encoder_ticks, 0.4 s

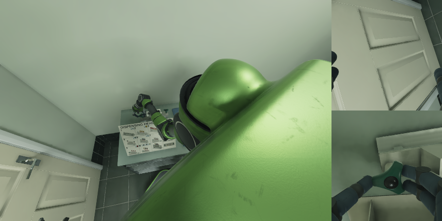R joints 21 21 65 39 -74 104, 604 -347 119, 0 0 -100, -66 -75 0, 37, tips 0 -26 145, 12 27 146, -12 29 147. L joints 36 -13 114 2 -96 -21, 427 422 184, 68 18 -71, -68 -18 -71, 126, tips 0 75 145, 12 -74 147, -12 -74 147. Torso joints 819. Base. Head -52 55. Camera 79 -57 994, 35 -45 -82, -79 -61 0
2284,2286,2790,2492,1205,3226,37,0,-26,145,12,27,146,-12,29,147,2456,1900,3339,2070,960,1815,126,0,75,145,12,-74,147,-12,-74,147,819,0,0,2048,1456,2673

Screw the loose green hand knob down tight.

2266,2239,2862,2414,1338,3460,22,0,-11,141,12,15,143,-12,17,144,2457,1899,3340,2070,961,1814,126,0,75,145,12,-74,147,-12,-74,147,819,0,0,2048,1457,2673
